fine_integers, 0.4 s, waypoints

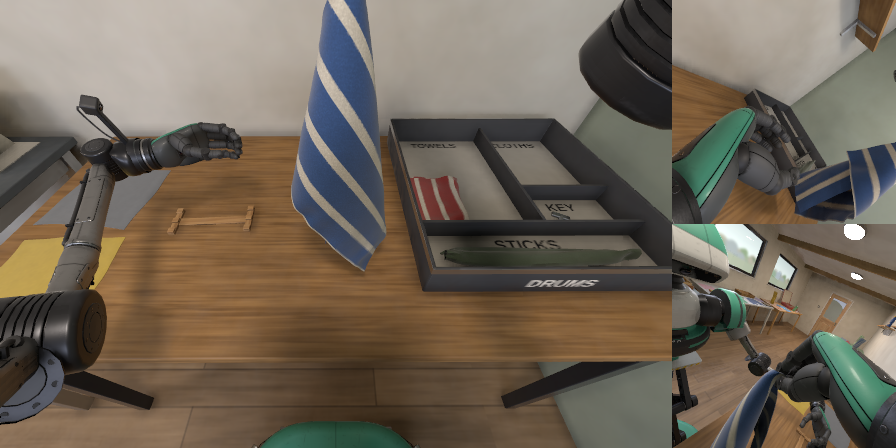R 466 -7 502, -45 29 -84, -42 77 49, 0, tips 14 43 124, 22 50 126, 3 47 125, -13 47 122, -28 49 110. L 574 209 251, -37 -93 0, -93 37 0, 37, tips 15 -21 124, 21 -73 125, 4 -73 125, -12 -73 121, -28 -74 109. Base. Head 0 43. Camera 121 0 532, 67 0 -74, 0 -100 0
46563,-714,50166,7539,-25992,-5952,0,1392,4272,12417,2242,4992,12554,288,4696,12492,-1284,4734,12171,-2789,4884,10961,57389,20911,25052,9222,-13627,9223,3664,1483,-2096,12417,2112,-7255,12524,359,-7265,12524,-1239,-7328,12119,-2758,-7444,10892,0,0,0,-10,7491

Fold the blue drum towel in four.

46550,-717,50168,7541,-25991,-5958,0,1772,6358,11504,1936,3680,12013,480,4063,12212,-1282,4758,12170,-2778,4954,10962,57384,20931,25019,9222,-13626,9223,3739,1490,-2057,12422,2036,-7325,12465,421,-7328,12470,-1237,-7334,12115,-2808,-7372,10941,4,43,0,-8,7491
